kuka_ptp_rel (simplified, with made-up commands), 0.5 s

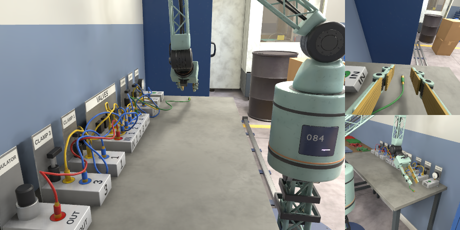R joints 94 48 135 -97 58 7, -290 -532 930, -84 -1 -54, 2 100 -5, 53. Torso joints 155. Camera 1160 -372 1249, -94 -16 -31, -17 99 -1

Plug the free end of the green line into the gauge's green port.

PTP_REL {A1 0.64, A2 2.06, A3 0.12, A4 -1.75, A5 1.61, A6 -0.08}
